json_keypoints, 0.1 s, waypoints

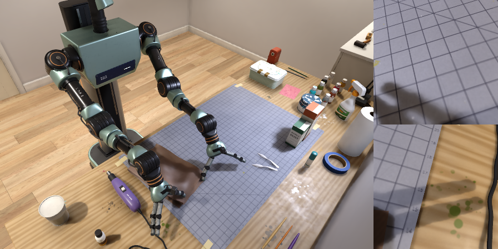R 798 -235 24, 60 -4 -80, 25 -94 24, 126, tips 0 -103 125, 12 102 128, -12 101 129. L 809 75 13, 68 -12 -73, -32 -94 -14, 126, tips 0 102 125, 12 -102 129, -12 -102 129. Camera 1114 -515 916, -49 52 -70, 70 71 4
{"right": {"points": [726.1, -229.8, 119.8, 780.0, -166.5, 6.5, 817.0, -303.4, 41.8], "thumb": [0.0, -103.5, 124.8], "index": [11.5, 102.5, 128.4], "middle": [-11.5, 101.3, 129.3]}, "left": {"points": [727.5, 90.0, 100.0, 785.3, 6.9, 2.6, 831.8, 143.9, 22.9], "thumb": [0.0, 102.1, 125.3], "index": [11.5, -102.3, 128.6], "middle": [-11.5, -101.5, 129.1]}}

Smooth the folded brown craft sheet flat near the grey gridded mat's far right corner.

{"right": {"points": [726.3, -230.5, 117.3, 779.7, -166.6, 4.1, 817.9, -303.1, 39.4], "thumb": [0.0, -102.8, 125.5], "index": [11.5, 101.6, 128.5], "middle": [-11.5, 101.9, 128.4]}, "left": {"points": [728.1, 88.1, 96.6, 785.5, 7.6, -3.3, 832.2, 144.0, 20.6], "thumb": [0.0, 101.8, 125.5], "index": [11.5, -102.6, 128.4], "middle": [-11.5, -102.4, 128.2]}}
